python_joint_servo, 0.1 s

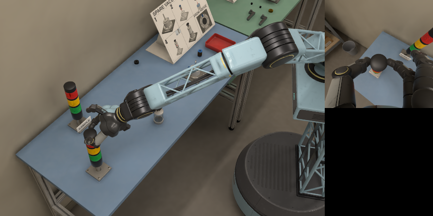R joints -52 55 -30 70 -5 21 130, 930 500 268, 71 4 -71, 9 -100 3, 41, tips 0 -34 175, 30 94 176, 0 31 178, -30 95 176. Torso joints 548. Camera 500 1295 1441, 13 -63 -77, -98 -19 0
arm.servo_j([-0.909, 0.955, -0.528, 1.224, -0.085, 0.374, 2.266])
arm.gripper.move(0.041)
arm.move_thumb(0.000, -0.034, 0.175)
arm.move_index(0.030, 0.094, 0.176)
arm.move_middle(0.000, 0.031, 0.178)
arm.move_ring(-0.030, 0.095, 0.176)
torso.move(0.548)

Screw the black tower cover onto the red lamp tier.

arm.servo_j([-0.988, 1.047, -0.673, 1.114, -0.048, 0.549, 2.462])
arm.gripper.move(0.027)
arm.move_thumb(0.000, -0.004, 0.165)
arm.move_middle(0.000, -0.012, 0.159)
